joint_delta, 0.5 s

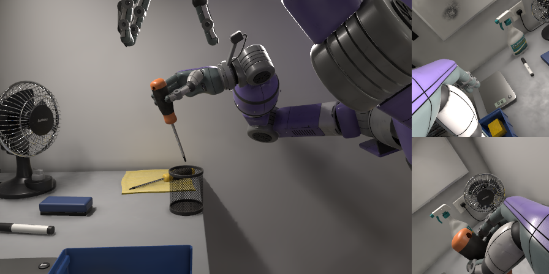R joints 102 45 -41 127 33 -91 127, 585 -135 273, 68 61 -41, 66 -75 0, 27, tips 15 24 124, 21 66 126, 4 66 125, -13 64 121. L joints 145 21 -53 72 66 -115 42, 557 111 384, 0 0 -100, -100 0 0, 96, tips 15 12 123, 21 -106 124, 4 -106 125, -13 -107 122. Torso joints 357. Camera 537 657 354, -5 -98 -21, -100 5 0

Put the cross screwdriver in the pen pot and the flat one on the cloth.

R449520493523481517502485t499521494i500489497m501495499r500496499
